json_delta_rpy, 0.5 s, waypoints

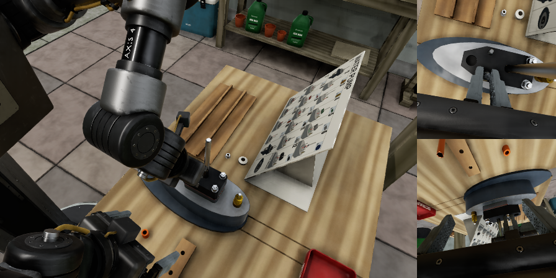R 468 -9 992, 17 56 -81, -96 29 0, 110. L 473 172 946, 7 44 -90, 99 -17 0, 12. Base. Camera 602 -128 1468, -18 61 -77, 94 34 5

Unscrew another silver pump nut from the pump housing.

{"right": {"position": {"x": 0.3, "y": -0.3, "z": -0.2}}, "left": {"position": {"x": 1.4, "y": -0.4, "z": -0.1}, "rotation": {"roll": -0.3, "pitch": -0.2, "yaw": -1.3}, "grip": 0.20}}
